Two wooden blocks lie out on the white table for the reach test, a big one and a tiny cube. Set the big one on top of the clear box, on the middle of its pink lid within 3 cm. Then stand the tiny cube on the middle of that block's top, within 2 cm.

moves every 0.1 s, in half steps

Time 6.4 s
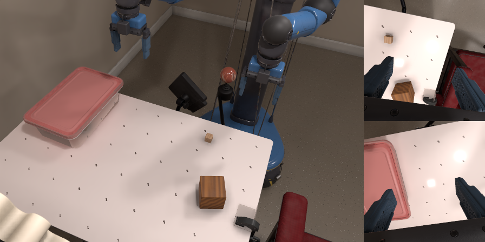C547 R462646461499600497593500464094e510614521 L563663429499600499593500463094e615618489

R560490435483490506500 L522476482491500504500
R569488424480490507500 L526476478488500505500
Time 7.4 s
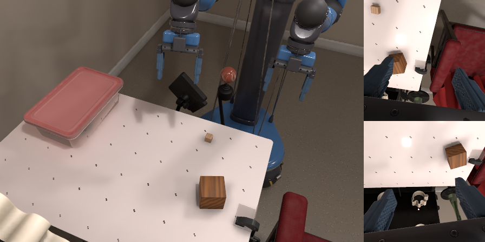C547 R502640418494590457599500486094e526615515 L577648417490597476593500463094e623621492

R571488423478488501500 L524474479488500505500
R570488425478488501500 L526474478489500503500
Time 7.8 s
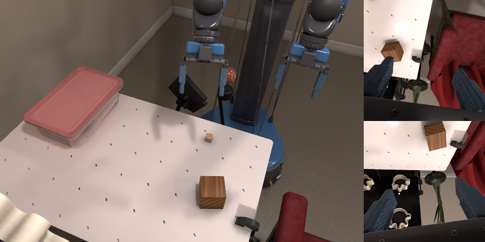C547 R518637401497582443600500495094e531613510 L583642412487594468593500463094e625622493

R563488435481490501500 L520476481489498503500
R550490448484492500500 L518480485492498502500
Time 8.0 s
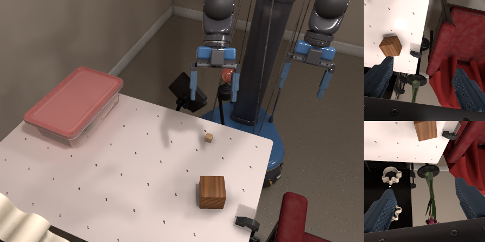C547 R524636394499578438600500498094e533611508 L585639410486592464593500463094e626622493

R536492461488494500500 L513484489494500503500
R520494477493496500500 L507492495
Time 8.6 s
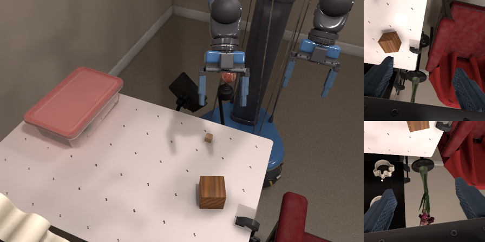C547 R528635390500576434600500501094e535610506 L586638409485592463593500463094e627622493

R499502502 L500502500
R500510500e499510502 L500508500e500510500
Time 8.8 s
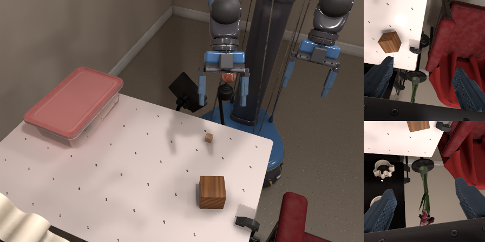C547 R528636390500576434600500501094e535610506 L586638409485592463593500463094e627622493

R500520500e500520500 L500518500e500520500
R500528500e500530500 L500528500e500530500
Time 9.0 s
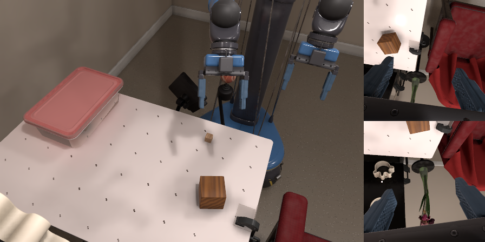C547 R528638390500576435600500501094e535612506 L586640409485592463593500463094e627624493

R500534500e500538500 L500536500e500536500
R500542500e499542502 L500544500e501542503
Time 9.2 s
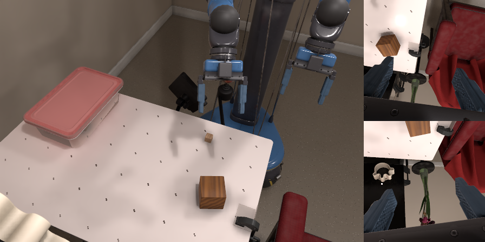C547 R528642390500576434600500501094e535616506 L586644409485592463593500463094e627628493

R500550500e501544503 L500550500e502542504
R499548502e499542502 L500548500e502542504
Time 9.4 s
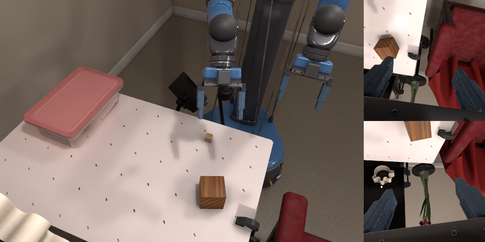C547 R528647390500576435600500501094e535621506 L586650409485592463593500463094e627633494

R501542503e499542502 L502542501e501540503
R500538500e500540500 L502538501e500540500
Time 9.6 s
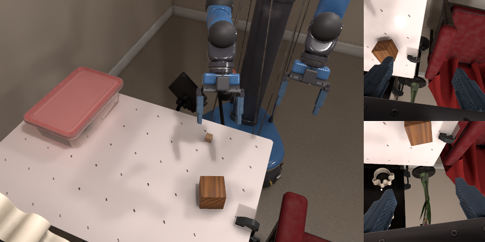C547 R528652390500576435600500501094e535626506 L586655409485592463593500463094e627638494

R500538500e500540500 L500538500e500540500
R500540500e500540500 L500540500e500540500
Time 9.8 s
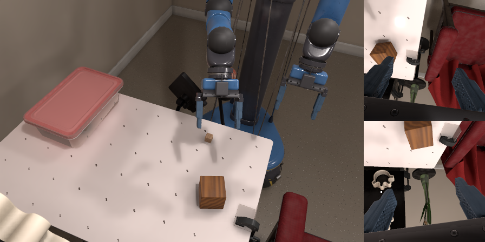C547 R528658390500576435600500501094e535630506 L586660409485591463593500463094e627642494

R500538500e500540500 L499538502e500540500
R500540500e500540500 L499540502e499540502
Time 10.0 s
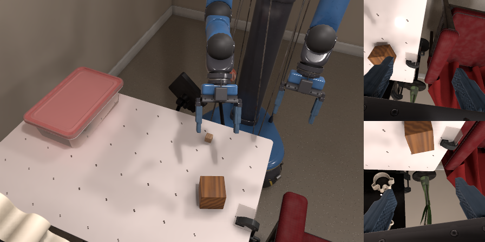C547 R528662390500576435600500501094e535635506 L586665409485592463593500463094e627647494

R500538500e500540500 L500538500e500540500
R502540501e500542500 L500540500e500540500
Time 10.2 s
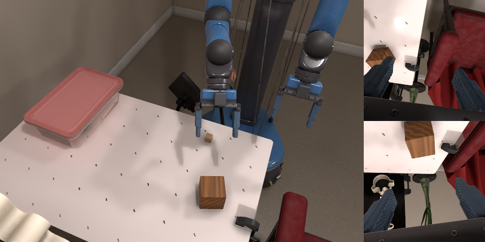C547 R528667390500576435600500501094e535639506 L586669409485592463593500463094e627651494

R500538500e500540500 L500538500e500540500
R500540500e500540500 L500540500e502540501
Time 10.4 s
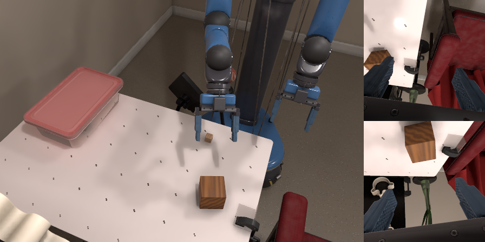C547 R528671390500576435600500501094e535644506 L586674409485592463593500463094e627656494

R500538500e500540500 L500538500e500540500
R500538500e500542500 L502538501e500540500
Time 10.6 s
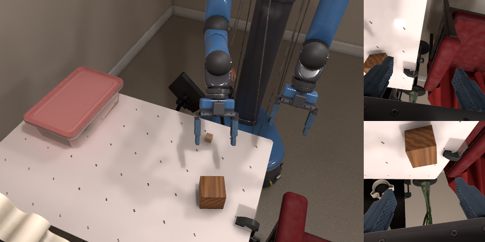C547 R528676390500576435600500501094e535648506 L586678409485592463593500463094e627660494

R500538500e500542500 L502538501e500542500
R499542502e499542502 L500542500e501542503
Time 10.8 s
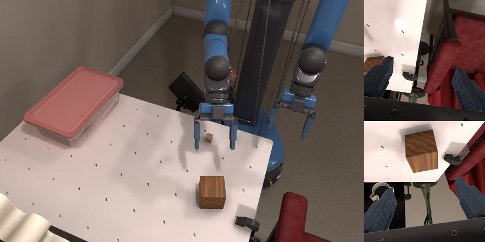C547 R528679390500576435600500501094e535653506 L586682409485592463593500463094e627665494

R499540502e499540502 L500540500e501540503
R500536500e500540500 L499538502e500540500
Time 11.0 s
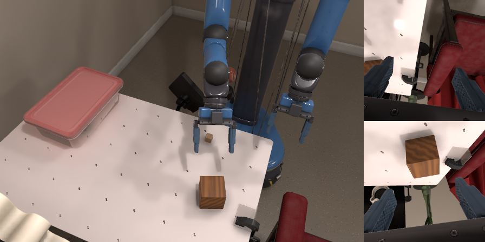C547 R528684390500576435600500501094e535657506 L586686409485591463593500463094e628669494

R502538501e500540500 L499538502e500542500
R502540501e500542500 L500540500e500540500
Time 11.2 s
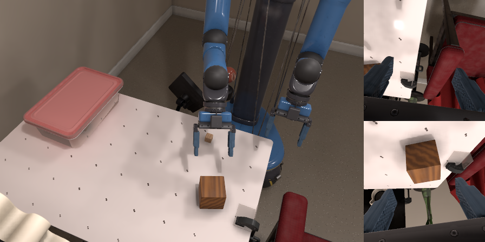C547 R528688390500576435600500501094e535662506 L586691409485592463593500463094e627674494

R500540500e500540500 L500538500e500540500
R500536500e498540499 L500536500e500540500
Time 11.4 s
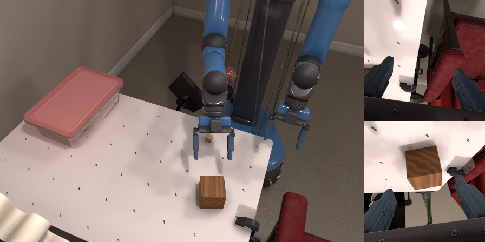C547 R528694390500576435600500501094e535666506 L586696409485592463593500463094e627678494

R500528500e499538497 L500528500e498540496
R500518500e499530497 L500520500e498530496
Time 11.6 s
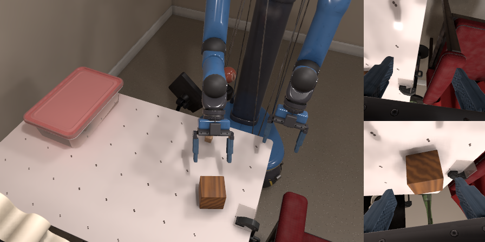C547 R528697390500576434600500501094e535670506 L586699409485592463593500463094e627683494

R500510500 L500510500e500514500
hold
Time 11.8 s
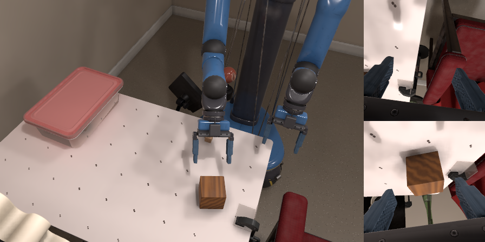C547 R528697390500576434600500501094e535672506 L586700409485591463593500463094e627684493

hold
hold
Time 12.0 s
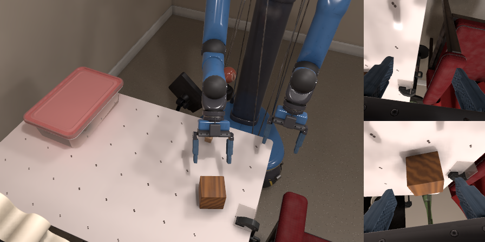C547 R528697390500576434600500501094e535672506 L586700409485591463593500463094e627684493

hold
hold
R501514487
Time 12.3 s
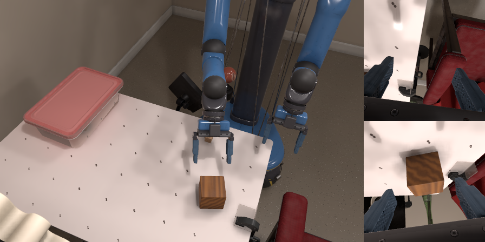C547 R528697390500576435600500501094e535672506 L586700409485592463593500463094e627684493

R502530471
R502540460
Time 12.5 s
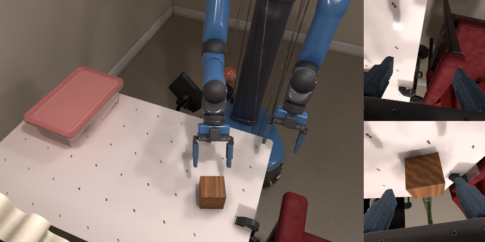C547 R529701387500576435600500501094e535671503 L586700409485592463593500463094e627684493

R502544453
R501546450
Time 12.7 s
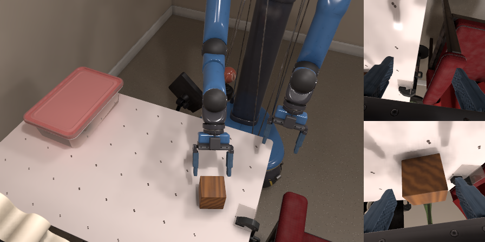C547 R529706381500576435600500501094e535667499 L586700409485592463593500463094e627684493

R500544452
R501536459
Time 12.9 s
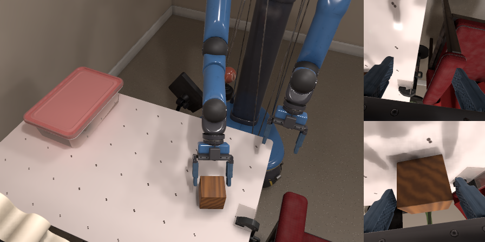C547 R529711376500576435600500501094e534663494 L586700409485592463593500463094e627684493

R501528466
R501520478
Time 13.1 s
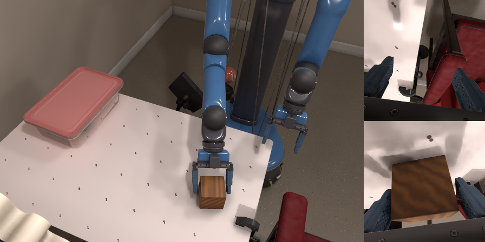C547 R529714372500576435600500501094e534658489 L586700409485592463593500463094e627684493

R501512487
hold
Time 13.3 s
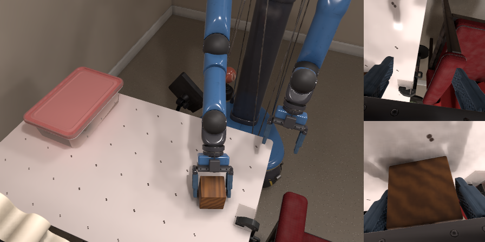C547 R529716370500576435600500501094e534655487 L586700409485592463593500463094e627684493

R501500498
hold
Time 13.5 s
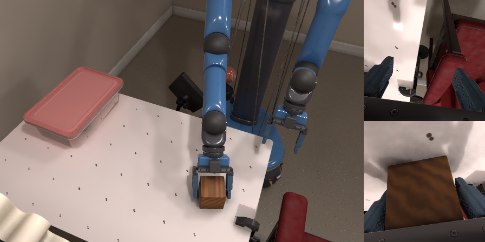C547 R529716370500576435600500501094e534654487 L586700409485592463593500463094e627684493

R500498500500500500460
R500498500500500500460
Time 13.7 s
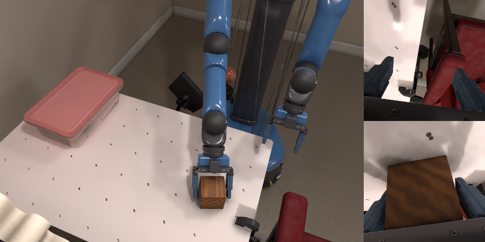C547 R529716370500576435600500501094e534654486 L586700409485592463593500463094e627684493

R500500500500500500460
hold
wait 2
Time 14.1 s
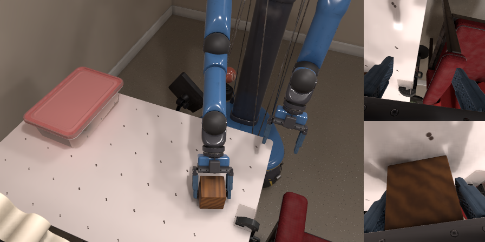C547 R529716370500576435600500501094e534654486 L586700409485592463593500463094e627684493

hold
R500500500500500500460
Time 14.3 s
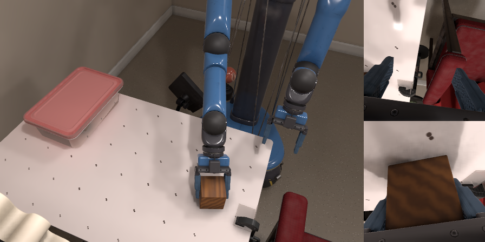C547 R529716370500576435600500501079e534654486 L586700409485592463593500463094e627684493

R500500500500500500490
R500500500500500500490
R500500500500500500490
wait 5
R500494500 L500494500
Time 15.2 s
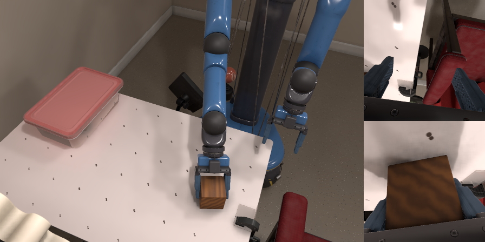C547 R529716370500576435600500501079e534654486 L586700409485592463593500463094e627684493

R500482500e501486503 L500482500e500484500
R500464500e499468502 L500466500e502466501
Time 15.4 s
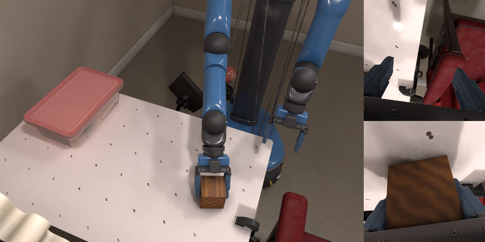C547 R529715370500576435600500501079e534653487 L586698409485592463593500463094e627683493

R502452501e499458502 L502456501e502458501
R501456503e501460503 L501460503e501460503
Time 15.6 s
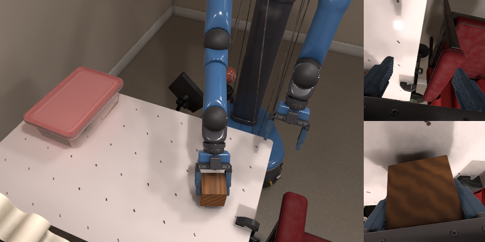C547 R529710370500576435600500501079e534648486 L586693409485592463593500463094e627678493

R501470503e499472502 L501474503e501470503
L500490500
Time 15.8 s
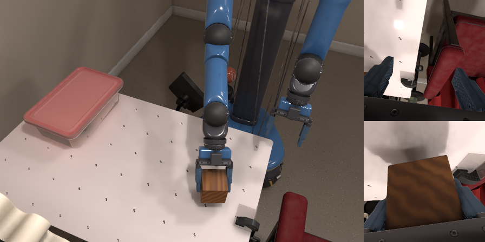C547 R529706370500576435600500501079e534645487 L586690409485592463593500463094e627675493

hold
hold
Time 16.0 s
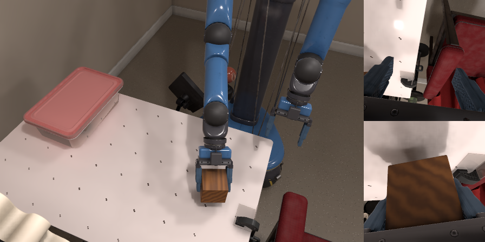C547 R529707370500576435600500501079e534645487 L586690409485592463593500463094e627674493

hold
L501498503
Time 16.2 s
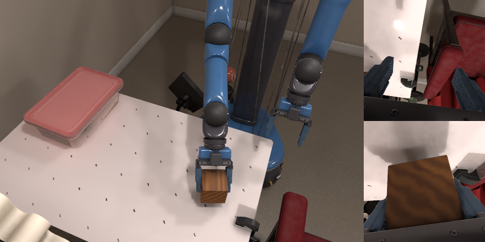C547 R529707370500576435600500501079e534645487 L586690408485592463593500463094e627674493

R495494504
R480490514
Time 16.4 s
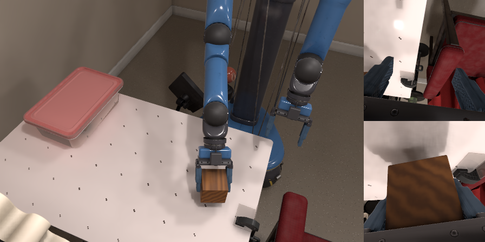C547 R528706370500576435600500501079e534645487 L586690409485592463593500463094e627675493

R464486528
R446480538
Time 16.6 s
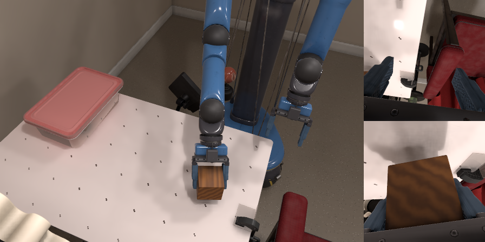C547 R525705373500576435600500501079e532649490 L586690409485592463593500463094e627675493

R433474549498504499500
R423472555498508499500
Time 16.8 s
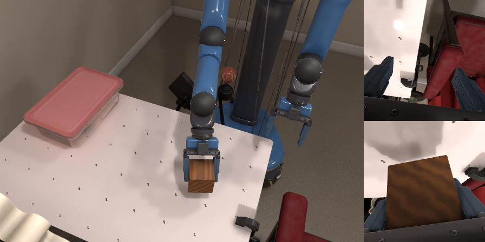C547 R519703377500576435600500500079e530654496 L586690409485592463593500463094e627675493

R418472559500508500500
R416470558500510500500
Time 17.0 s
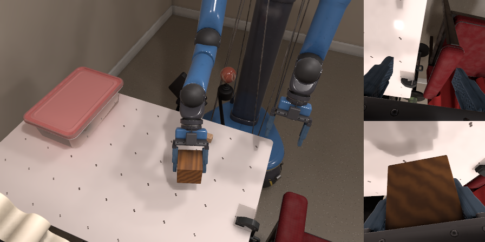C547 R511700383498575434600500497079e527658501 L586690409485592463593500463094e627675493

R416470558500510500500
R416472558500510500500
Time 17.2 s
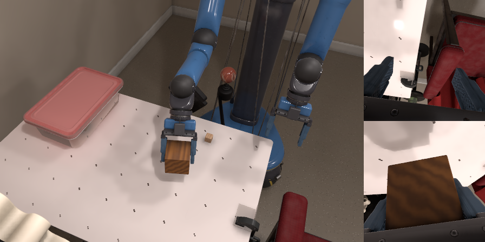C547 R499696391496575434600500493079e524661506 L586690409485592463593500463094e627675493

R416472558500510500500
R413470559500510500500
